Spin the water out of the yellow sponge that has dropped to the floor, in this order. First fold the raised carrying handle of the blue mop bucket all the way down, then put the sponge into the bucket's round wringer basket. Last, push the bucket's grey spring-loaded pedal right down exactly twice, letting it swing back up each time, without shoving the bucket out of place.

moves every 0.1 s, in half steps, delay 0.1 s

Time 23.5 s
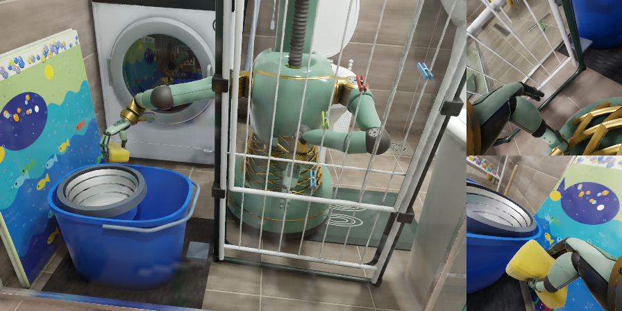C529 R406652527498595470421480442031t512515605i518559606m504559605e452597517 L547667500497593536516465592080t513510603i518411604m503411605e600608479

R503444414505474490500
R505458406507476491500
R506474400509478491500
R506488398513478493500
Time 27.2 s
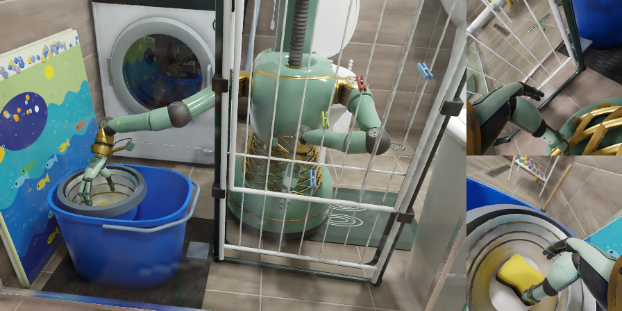C529 R409659479519598493444505417070t513498604i518581605m504581605e465602500 L547667500497593536516465592080t513510603i518411604m503411605e600608479

R526428554t500506500i500495500m500495500
R536448573502502500500t500506500i500495500m500495500
R545472586t500506500i500495500m500495500
R551490590t500505500i500495500m500495500e498510502
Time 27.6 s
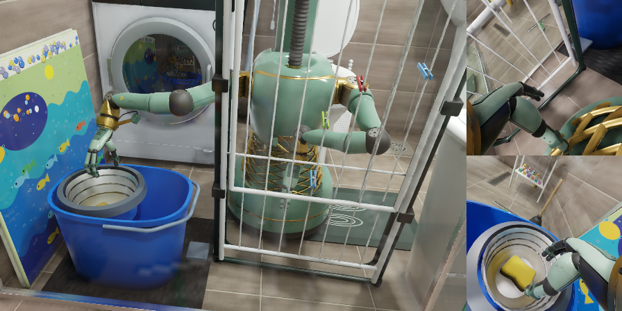C529 R414643490518598492444503417058t513505604i518575605m504575605e468593497 L547667500497593536516465592080t513510603i518411604m503411605e600608479

R553504592504500500500t500505500i500495500m500495500e492508505
R555518591504502500500t500505500i500495500m500495500e487490511
R557530585t500505500i500495500m500495500e474478524
R558546575t500504500i500495500m500495500e470490528
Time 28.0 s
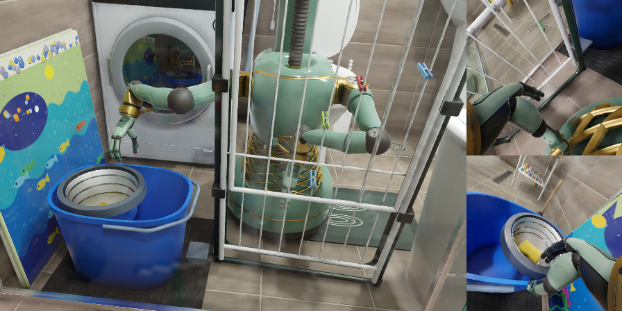C529 R425643509516598492443503418045t513511604i518569605m504569605e467591498 L547667500497593536516465592080t513510603i518411604m503411605e600607479

R561560563t500504500i500495500m500495500
R564570551500498498500t500504500i500495500m500495500
R563576537498496500500i500495500m500495500
R565580521498496502500t500504500i500495500m500495500
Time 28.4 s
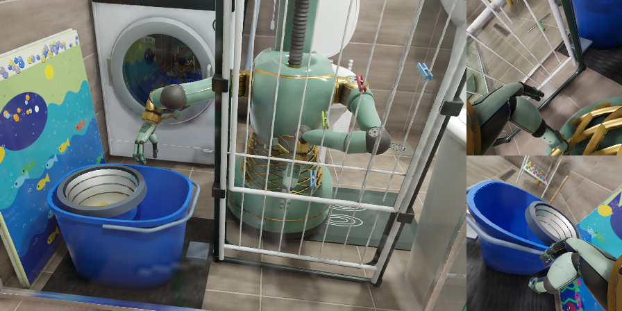C529 R438656523516598492443502418034t513516604i518563605m504563605e461592503 L547667501497593536516465592080t513510603i518411604m503411605e600607479

R567582509496496502500t500504500i500495500m500495500
R569578495494494504500t500504500i500495500m500495500
R570572481492490505500t500504500i500495500m500495500
R571566466489488507500t500504500i500495500m500495500
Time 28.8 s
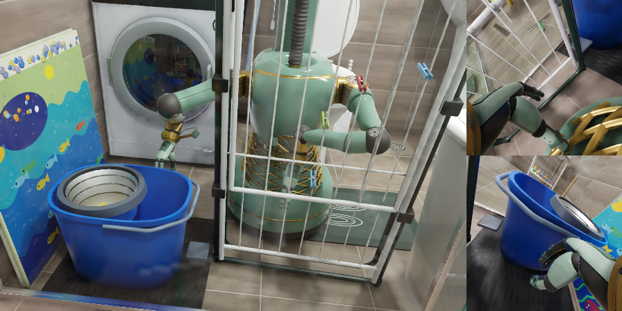C529 R452673525513598488446497416024t513520604i518556605m504557605e458601508 L547667501497593536516465592080t513510603i518411604m503411605e600607479

R572558454487488509500t500504500i500495500m500495500
R573548446485488511500t500504500i500495500m500495500
R571542437485486511500t500504500i500494500m500495500
R568534429485484511500t500504500i500494500m500495500
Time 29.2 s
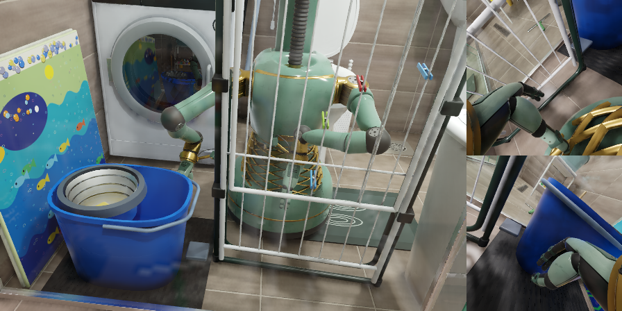C529 R468686515507598479454485413014t513524604i518550606m504550605e461612509 L547667500497593536516465592080t513510603i518411604m503411605e600607479

R562528423483484511500t500505500i500494500m500494500
R553522416483482511500t500505500i500495500m500494500
R543518411485482509500t500505500
R531514408485484507500t500505500
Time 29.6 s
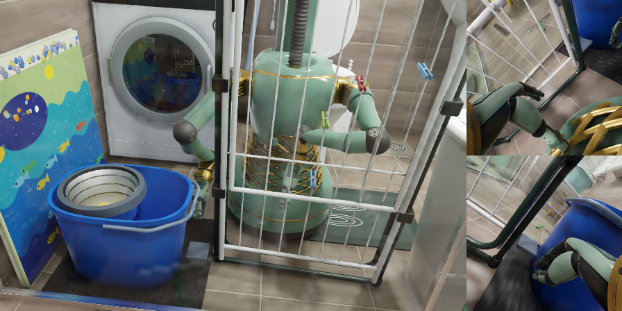C529 R481693497501595468467470410002t513529605i518544606m504544606e471618503 L547667500497593536516465592080t513510603i518411604m503411605e600607479

R519508411488484505500t500505500
R508504424492486503500i500499500
R500502444494490502500t501510496i499492497m500497498
R498500472t502519491i498486494m500494496
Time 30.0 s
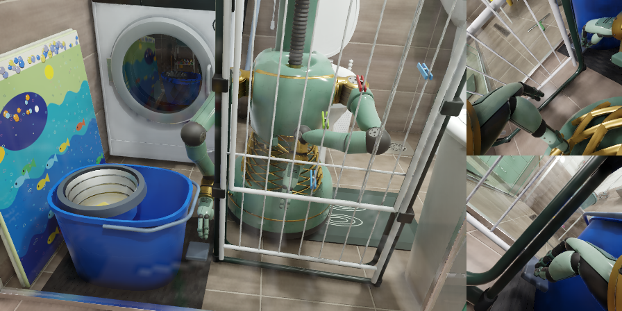C529 R486695477501592460479461410000t513534605i518543606m504542606e476616498 L547667500497593536516465592080t513510603i518411604m503411605e600607479

Rt504530482i498478488m501490493
R500498500t505531481i496478487m501490494
Rt506528482
Rt506525484
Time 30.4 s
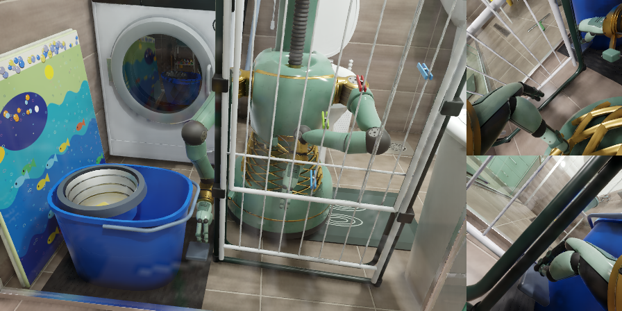C529 R485695473502591459481460410000t511542601i518537603m503539603e477615497 L547667500497593536516465592080t513510603i518411604m503411605e600607479

R500506502500498500500t506526482i497481488m502490494
R500514502i497480487
R500520502
R502518500m502490494
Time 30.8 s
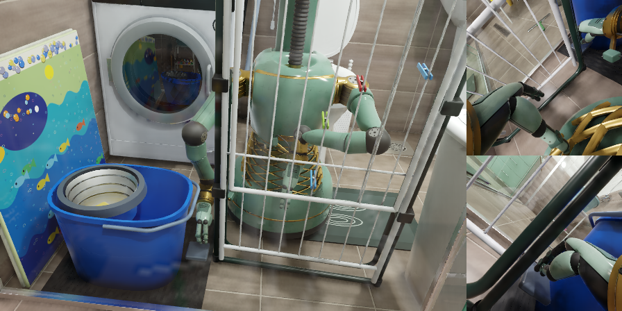C529 R485697474503591459482460410000t511543601i518537603m503539604e477616497 L547667500497593536516465592080t513510603i518411604m503411605e600607479

R502514500
R500510502
R500510502
R502514502i498483489
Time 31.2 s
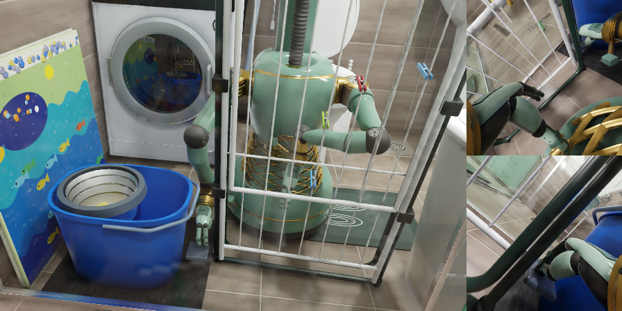C529 R485700473502591459482460410000t511545600i517535602m503539604e478619498 L547667501497593535516465592080t513510603i518411604m503411605e600607479

R502516502
R500518502
R500520502
R502522504
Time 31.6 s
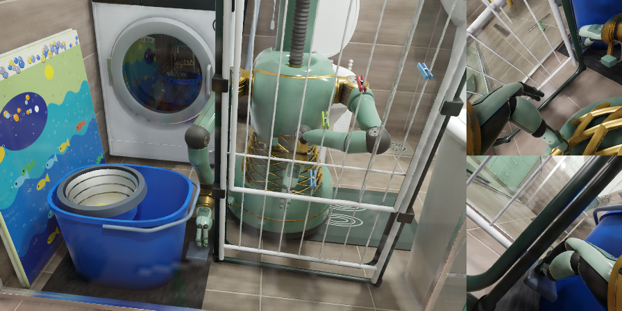C529 R485700473502591458482459411000t511545600i517535602m503539602e478620499 L547667501497593535516466593080t513510603i518411604m503411605e599607479

R502524504
R500524502
R500524504t506523484
R500526504
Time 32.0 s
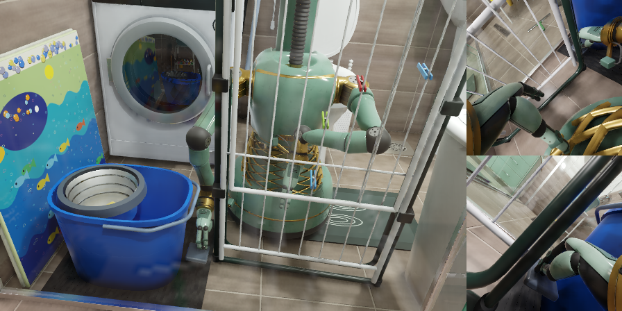C529 R485702473502591458482459411000t512545600i517535602m503539602e479622499 L547667501497593535516465592080t513510603i518411604m503411605e599607479

R500526504
R502526504
R502526504
R502526504
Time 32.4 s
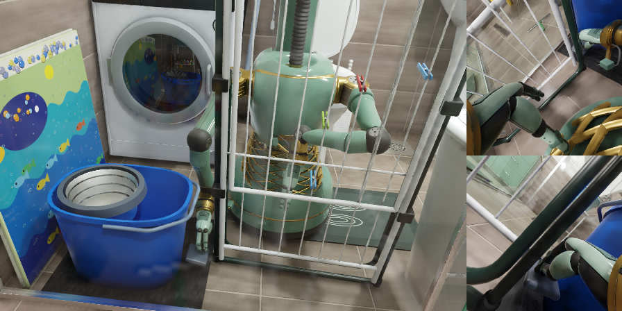C529 R485704473502591458482459411000t512545600i517535602m503539602e480623500 L547667501497593535516465592080t513510603i518411604m503411605e599607479

R502524504
R502524504
R502524504
R502524504
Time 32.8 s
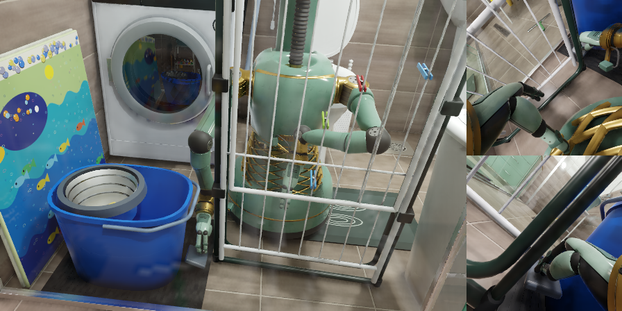C529 R485706473502591458482459411000t512545600i517535602m503539602e480625501 L547667501497593535516465592080t513510603i518411604m503411605e599607479

R502522504
R500522504
R500520502
R500520502
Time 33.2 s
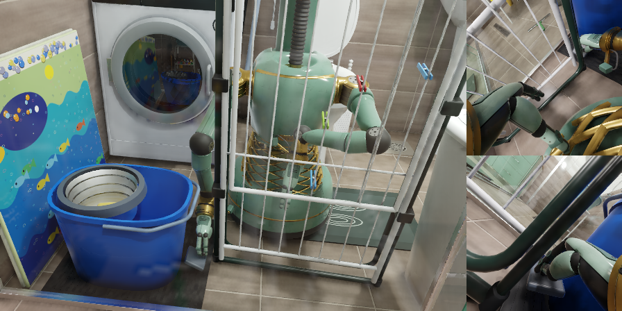C529 R485709473502591458482459410000t512545600i517535602m503539602e481627502 L547667501497593535516465592080t513510603i518411604m503411605e599607479

R500520504
R500520504
R500522504
hold
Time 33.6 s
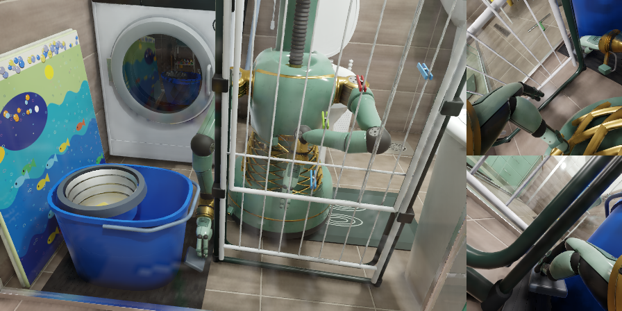C529 R486710473502591458482459411000t512545600i517535602m503538601e482629503 L547667501497593535516466593080t513510603i518411604m503411605e600607479

Rm501492498
hold
hold
R497514508
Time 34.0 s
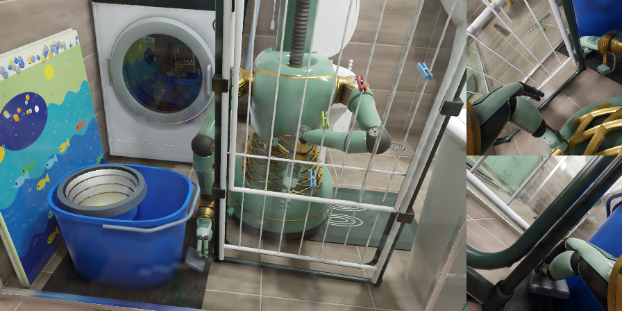C529 R486711472502591458482459411000t511546599i517535602m504537600e482629503 L547667501497593535516465593080t513510603i518411604m503411605e600607479

R497500508
R497484508
R498466504
R498456504
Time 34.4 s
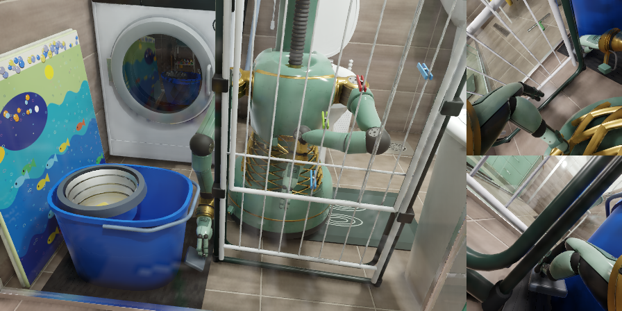C529 R486709473503591459482460410000t512545600i517535602m504535601e481627502 L547668500497593536516465592080t513510603i518411604m503411605e599607479

R498452502
R498456502
R500468500 L500502502
R500482500
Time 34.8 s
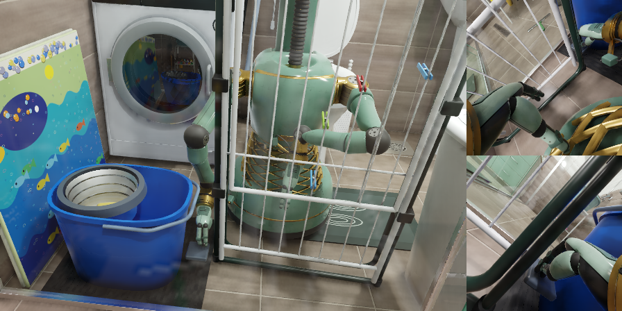C529 R485698474502591459482460410000t511545600i517535602m504535601e478618498 L547667500497593536516465592080t513510603i518411604m503411605e599607479

R502496500 L502502500
R502508500
R500516502
R500518502
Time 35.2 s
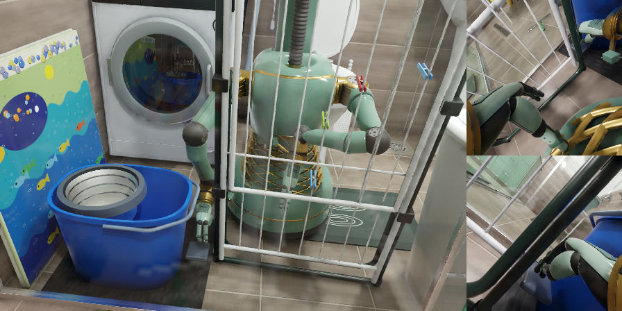C529 R485697473503591459482460410000t511545600i517535602m504535601e477617497 L547667500497593536516465592080t513510603i518411604m503411605e599607479

R502516500
R502514500
R500514502
R500516502
